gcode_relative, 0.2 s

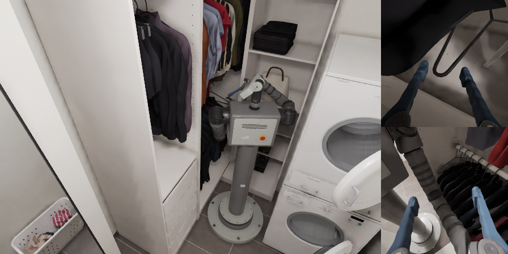R 354 79 1142, -47 73 -50, 79 60 13, 124. L 709 85 885, 90 22 -38, 36 13 93, 75. Camera -1323 350 2230, 77 4 -63, 4 -100 -1

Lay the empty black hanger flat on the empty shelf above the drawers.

T2 G91 G1 X15.5 Y3.2 Z-6.8
